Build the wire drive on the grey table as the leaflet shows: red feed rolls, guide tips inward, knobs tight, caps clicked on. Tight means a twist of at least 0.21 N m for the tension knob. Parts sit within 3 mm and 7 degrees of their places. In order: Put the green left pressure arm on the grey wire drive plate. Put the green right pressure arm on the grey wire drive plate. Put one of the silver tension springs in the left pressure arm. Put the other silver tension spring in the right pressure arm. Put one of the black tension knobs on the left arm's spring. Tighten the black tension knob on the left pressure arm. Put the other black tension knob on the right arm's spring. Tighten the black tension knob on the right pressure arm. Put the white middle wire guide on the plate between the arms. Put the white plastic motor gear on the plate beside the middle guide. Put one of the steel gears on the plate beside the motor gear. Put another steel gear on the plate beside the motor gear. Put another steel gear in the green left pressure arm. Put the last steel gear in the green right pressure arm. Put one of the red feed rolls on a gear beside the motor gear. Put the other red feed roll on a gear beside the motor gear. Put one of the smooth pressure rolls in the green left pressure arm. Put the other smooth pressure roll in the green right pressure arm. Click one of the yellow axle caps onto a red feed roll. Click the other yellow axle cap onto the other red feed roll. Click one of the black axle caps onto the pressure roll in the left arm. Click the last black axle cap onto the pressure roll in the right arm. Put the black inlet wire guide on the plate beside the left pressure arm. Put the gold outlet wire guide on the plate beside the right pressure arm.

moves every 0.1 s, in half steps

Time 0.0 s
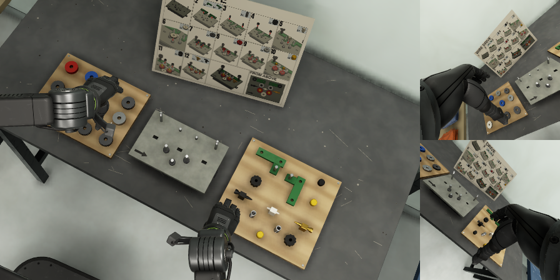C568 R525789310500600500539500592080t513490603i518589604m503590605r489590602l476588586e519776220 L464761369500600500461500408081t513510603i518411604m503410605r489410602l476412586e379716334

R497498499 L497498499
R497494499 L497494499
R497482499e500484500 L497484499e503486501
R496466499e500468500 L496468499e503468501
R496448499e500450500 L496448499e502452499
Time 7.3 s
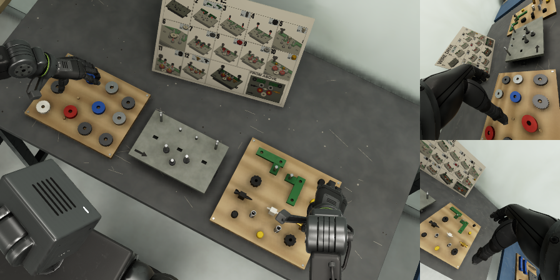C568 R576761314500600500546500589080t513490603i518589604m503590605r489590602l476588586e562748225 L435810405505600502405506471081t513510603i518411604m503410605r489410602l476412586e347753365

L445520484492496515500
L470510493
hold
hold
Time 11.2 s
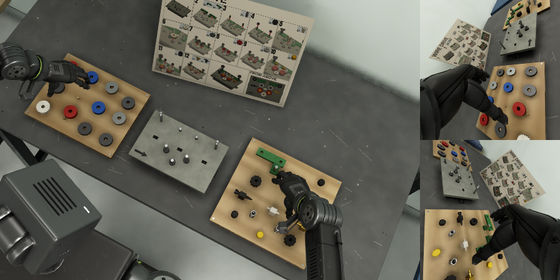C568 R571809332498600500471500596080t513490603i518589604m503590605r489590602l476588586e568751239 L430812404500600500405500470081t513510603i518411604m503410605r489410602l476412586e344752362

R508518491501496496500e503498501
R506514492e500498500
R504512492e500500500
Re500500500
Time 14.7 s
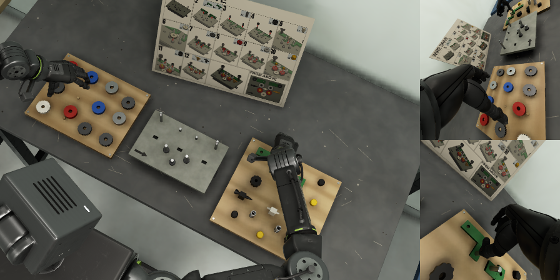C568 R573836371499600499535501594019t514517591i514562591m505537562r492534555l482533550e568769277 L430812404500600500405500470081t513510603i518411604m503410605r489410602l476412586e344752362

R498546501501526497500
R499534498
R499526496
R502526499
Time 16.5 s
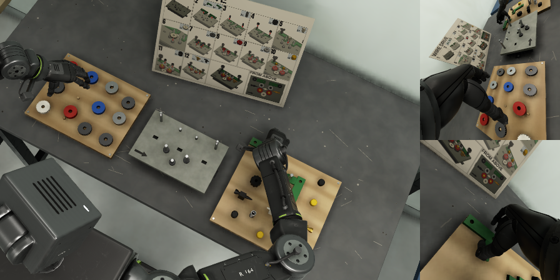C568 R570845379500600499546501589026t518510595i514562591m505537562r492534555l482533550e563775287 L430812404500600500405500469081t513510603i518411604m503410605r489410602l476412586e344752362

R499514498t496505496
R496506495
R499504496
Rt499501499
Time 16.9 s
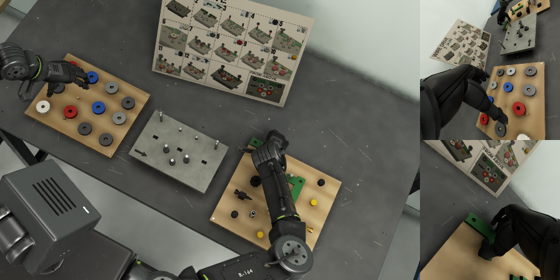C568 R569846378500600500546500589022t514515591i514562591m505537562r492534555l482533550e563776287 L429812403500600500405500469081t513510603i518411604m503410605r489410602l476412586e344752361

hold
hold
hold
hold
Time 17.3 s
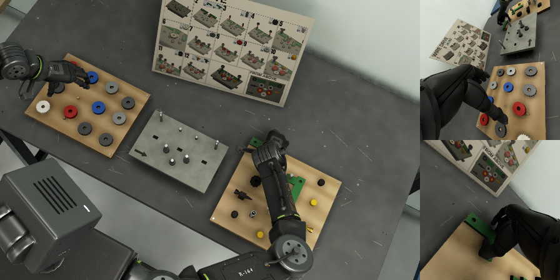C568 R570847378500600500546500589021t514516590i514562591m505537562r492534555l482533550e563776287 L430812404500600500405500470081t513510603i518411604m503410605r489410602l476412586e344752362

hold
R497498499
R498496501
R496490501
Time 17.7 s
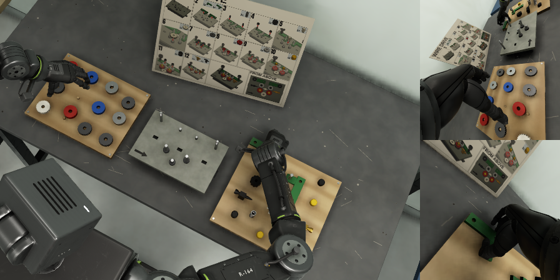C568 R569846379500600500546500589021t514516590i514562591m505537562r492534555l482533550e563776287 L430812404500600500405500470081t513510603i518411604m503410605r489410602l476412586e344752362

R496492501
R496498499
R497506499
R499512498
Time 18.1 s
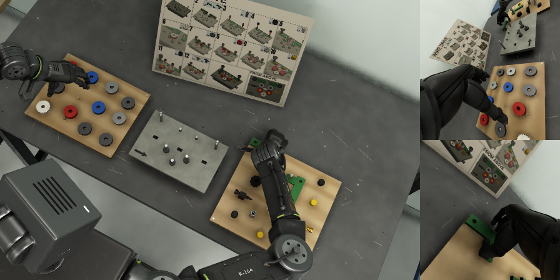C568 R569846379500600500546500589021t514516590i514562591m505537562r492534555l482533550e563776287 L430812404500600500405500470081t513510603i518411604m503410605r489410602l476412586e344752362

R499514498
R499516498
R501514497
R501514497
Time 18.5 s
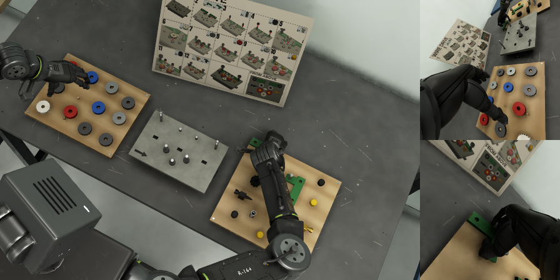C568 R569849379500600500546500589021t514516590i514562591m505537562r492534555l482533550e562777288 L430812404500600500405500470081t513510603i518411604m503410605r489410602l476412586e344752362

R499512498
R499498498
Rt500500501
Rt500500502
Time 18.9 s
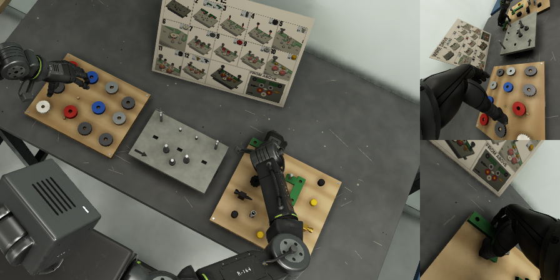C568 R569849379500600500546500589021t513516590i514562591m505537562r492534555l482533550e562777288 L430812404500600500405500470081t513510603i518411604m503410605r489410602l476412586e344752362

hold
hold
hold
Rt501503500i500497500
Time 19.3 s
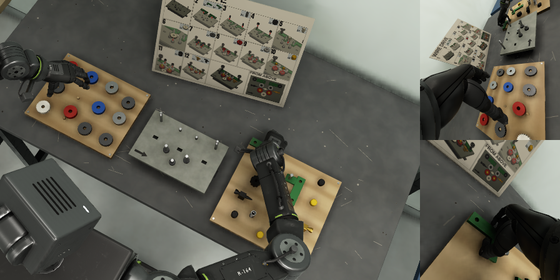C568 R569849379500600500546500589020t513517591i514562591m505537562r492534555l482533550e562777288 L430812404500600500405500470081t513510603i518411604m503410605r489410602l476412586e344752362

Rt501509500i501491501
Rt500504500i500499500
Rt501505498i501496498m500500498r500500499l500500499
Rt501508497i502492496m500500497r500500497l501500498
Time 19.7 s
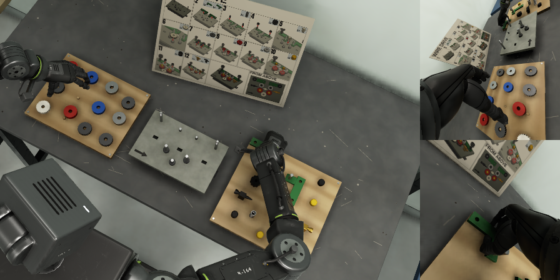C568 R569849379500600500546500589012t514522590i514558591m505537562r492534555l482533550e562777288 L430812404500600500405500470081t513510603i518411604m503410605r489410602l476412586e344752362

Rt501510496i502490496
Rm500500497r500500498l501500498
Rt501510496i501489496r500500498l500500498
Rm500500497r500500498l500500498
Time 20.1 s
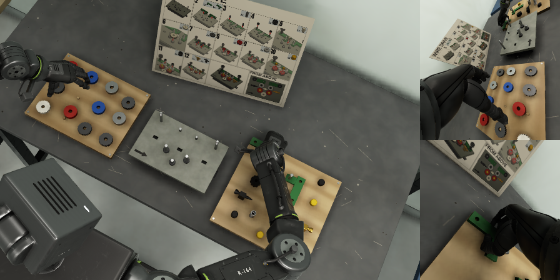C568 R569849379500600500546500589010t514524590i514557591m505537558r492534552l482533547e562777288 L430812404500600500405500470081t513510603i518411604m503410605r489410602l476412586e344752362

Rr500500498l500500498
Rt501510496m500500497r500500498
Rr500500498l500501498
hold
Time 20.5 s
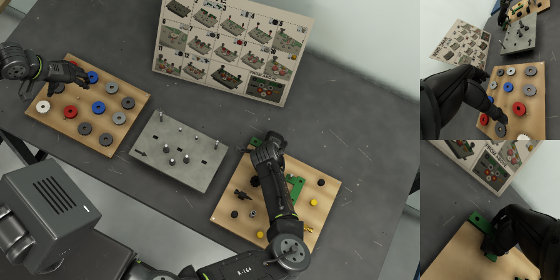C568 R569849379500600500546500589010t515524590i514557591m505537555r492534549l482533545e562777288 L430812404500600500405500470081t513510603i518411604m503410605r489410602l476412586e344752362

R499488498m500501498r500501498l500501498
R499470498
R493438498
R487410498
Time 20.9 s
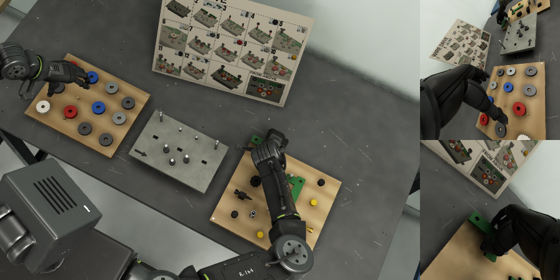C568 R569843379500600500546500589010t515524590i514556591m505538553r492534548l482534543e563775287 L430812404500600500405500470081t513510603i518411604m503410605r489410602l476412586e344752362

R467392502i502489495r500501499l500501499
R445386507
R420396513e507462517
R400410515
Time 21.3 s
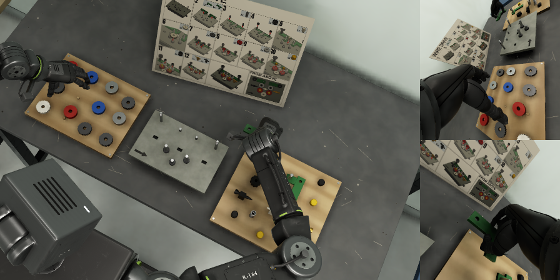C568 R561827380500600500546500589010t515524590i514556591m505538553r492535547l482535542e565770286 L430812404500600500405500470081t513510603i518411604m503410605r489410602l476412586e344752362

R386428517
R376444518
R368458519
R364468520e467492573
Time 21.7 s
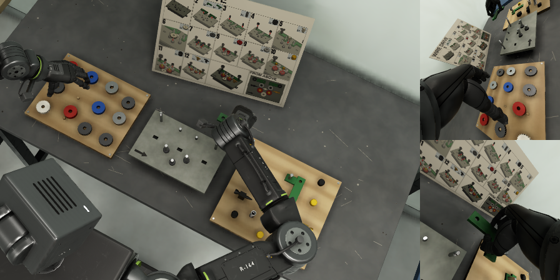C568 R539817384500600500546500589010t515524590i514556591m505538553r492535547l482535542e563768293 L430812404500600500405500470081t513510603i518411604m503410605r489410602l476412586e344752362

R364478520e463472583
R366486519e459452590
R371494518e453448590
R379498515e449444585
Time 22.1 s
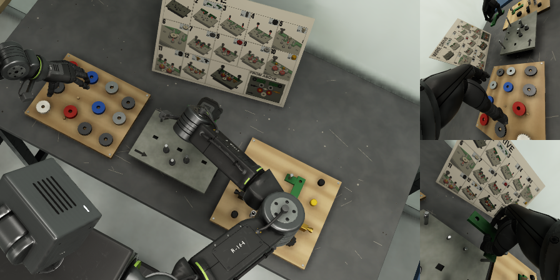C568 R517815388500600500546500589010t515524590i514556591m505538553r492535547l482535542e557762307 L430812404500600500405500470081t513510603i518411604m503410605r489410602l476412586e344752362

R393502513e445450578
R407508512e443454571
R429518508e450460556
R451528505e457472543
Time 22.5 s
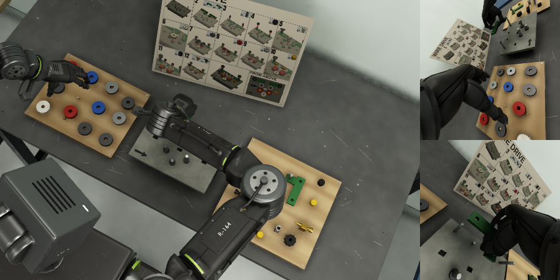C568 R502817390500600500546500589010t515524590i514556591m505538553r492535547l482535542e548754319 L429812404500600500405500470081t513510603i518411604m503410605r489410602l476412586e344752362

R473530500e469486529
R487528500e480500517
R497522497
R499514498
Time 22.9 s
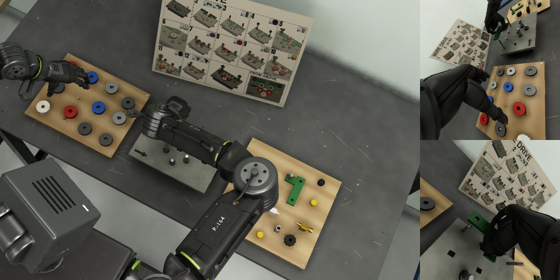C568 R499822390500600500546500589010t515524590i514556591m505538553r492535547l482535542e544753322 L430812404500600500405500470081t513510603i518411604m503410605r489410602l476412586e344752362

R501508497
hold
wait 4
R501498496
R503498495t499510495r499501500
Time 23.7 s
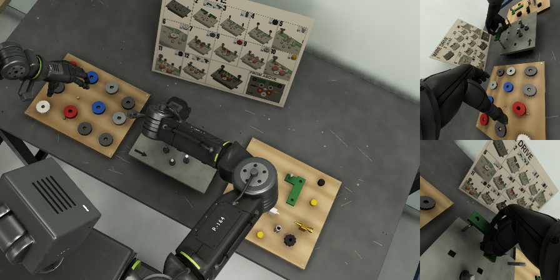C568 R499822390500600500546500589010t515524590i514556591m505538553r492535547l482535542e544754322 L429812404500600500405500470081t513510603i518411604m503410605r489410602l476412586e344752362

hold
hold
hold
hold
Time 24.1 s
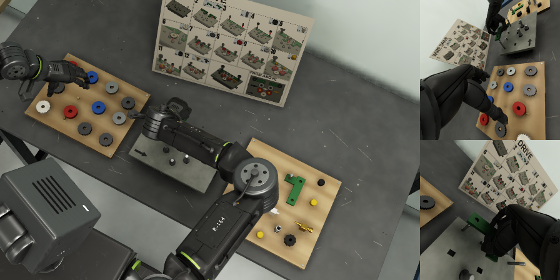C568 R500822390500600500546500589010t513524590i514556591m505538553r491536547l482535542e544754322 L430812404500600500405500470081t513510603i518411604m503410605r489410602l476412586e344752362

R501500497500498500500
R503502497499496498500
R505506496
R503508497
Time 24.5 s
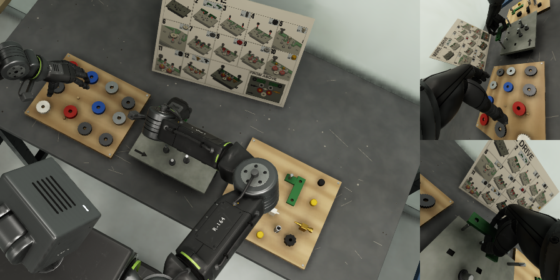C568 R500823390501600500544500590010t513524590i514556591m505538553r491536547l482535542e544754322 L429812404500600500405500470081t513510603i518411604m503410605r489410602l476412586e344752362

R501508497
R501506496
R501504496
hold
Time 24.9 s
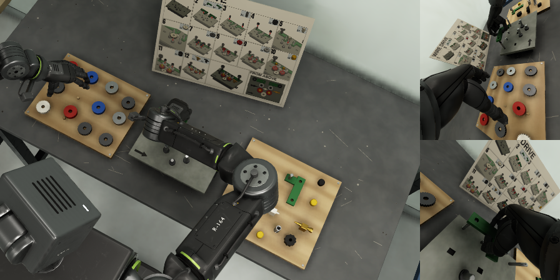C568 R500824390501600499544500590010t513524590i514556591m505538553r491536547l482535542e544755322 L429812404500600500405500470081t513510603i518411604m503410605r489410602l476412586e344752362

hold
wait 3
R500502500501506502500
R498504501501510502500
R498504501501510502500
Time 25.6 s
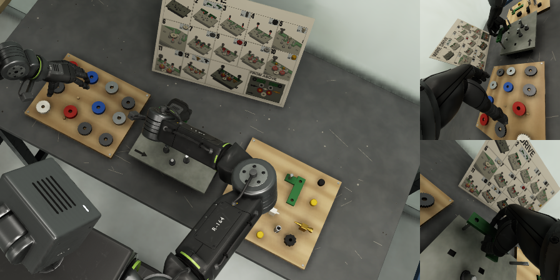C568 R500825390500600500547500588010t513524590i514556591m505538553r491536547l482535542e544755322 L430812404500600500405500470081t513510603i518411604m503410605r489410602l476412586e344752362

R499504498
Rt502511496
R501500496
hold
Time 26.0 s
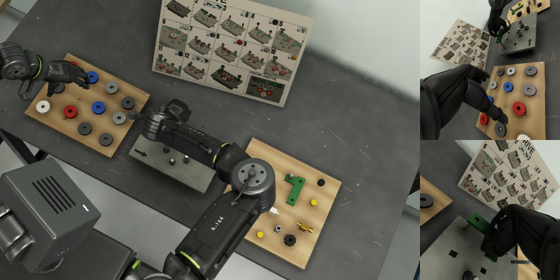C568 R500826390500600500548500587010t514524590i514556591m505538553r491536547l482535542e543756323 L429812404500600500405500470081t513510603i518411604m503410605r489410602l476412586e344752362

R499498496
hold
R499498498
hold
R502498499
R503498501
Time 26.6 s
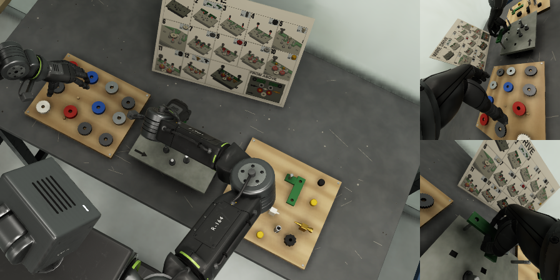C568 R500826390500600500548500588010t514524590i514556591m505538553r491536547l482535542e543756323 L429812404500600500405500470081t513510603i518411604m503410605r489410602l476412586e344752362

hold
R504500499
R503500497
R503500495
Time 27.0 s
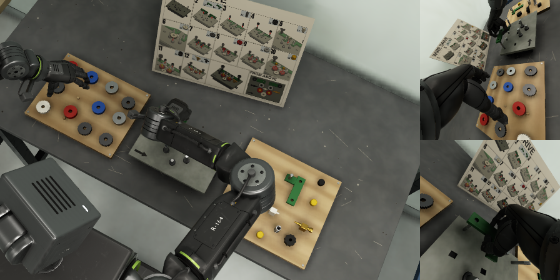C568 R500826391500600500548500588010t514524590i514556591m505538553r491536547l482535542e543756323 L429812404500600500405500470081t513510603i518411604m503410605r489410602l476412586e344752362

R500498494
R499498492
R498498494
hold
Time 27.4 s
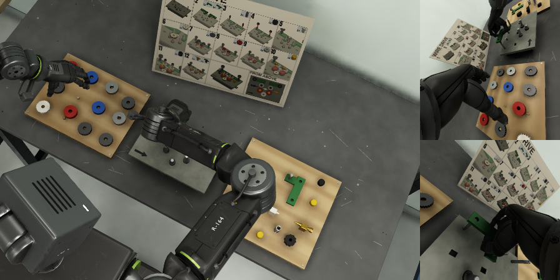C568 R500826390500600500548500588010t514524590i514556591m505538553r491536547l482535542e543756322 L430812404500600500405500470081t513510603i518411604m503410605r489410602l476412586e344752362

R497498499
R500498500
R503498501
hold
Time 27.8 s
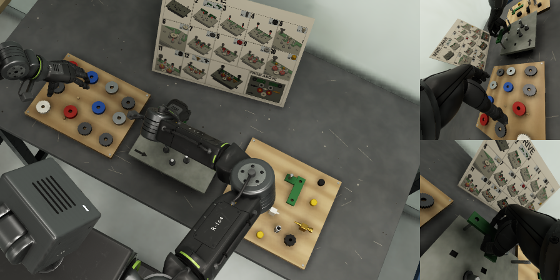C568 R500826390500600500548500587010t514524590i514556591m505538553r491536547l482535542e543756323 L429812404500600500405500470081t513510603i518411604m503410605r489410602l476412586e344752362

R504498501
R503500497
hold
R501500496
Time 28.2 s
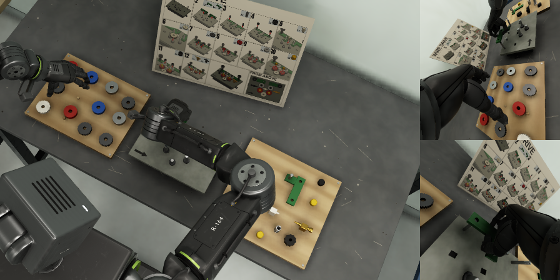C568 R500826391500600500548500588010t514524590i514556591m505538553r491536547l482535542e543756323 L429812404500600500405500470081t513510603i518411604m503410605r489410602l476412586e344752362

R501500496
hold
hold
hold
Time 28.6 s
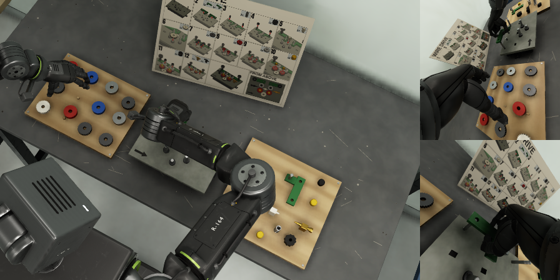C568 R500826390500600500548500588010t514524590i514556591m505538553r491536547l482535542e543757323 L429812404500600500405500470081t513510603i518411604m503410605r489410602l476412586e344752362

hold
hold
R499500498499500498500e490492509
R499502498494500489500e479478519
R497502499490500482500e465468530
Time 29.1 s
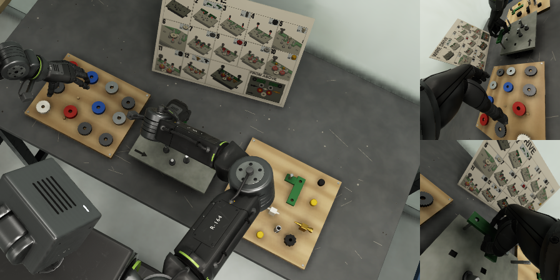C568 R500827390503600498548500588010t514524590i514556591m505538553r491536547l482535542e542755324 L430812404500600500405500470081t513510603i518411604m503410605r489410602l476412586e344752362

R499504498491500484500
R499506498
R501506497
R501506497
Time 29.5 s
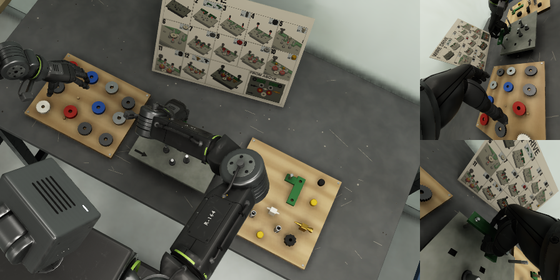C568 R500828390509600495548500588010t514524590i514556591m505538553r491536547l482535542e538753327 L429812404500600500405500469081t513510603i518411604m503410605r489410602l476412586e344752362

R501504497
R501502496
R501502496
R500502494
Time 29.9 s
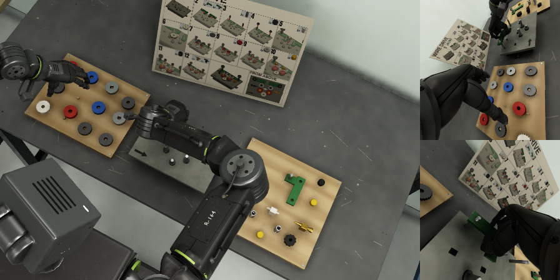C568 R500829390509599495548500588010t514524590i514556591m505538553r491536547l482535542e538753327 L429812404500600500405500470081t513510603i518411604m503410605r489410602l476412586e344752362

R501502496
R501502497
R502502499
R502502499
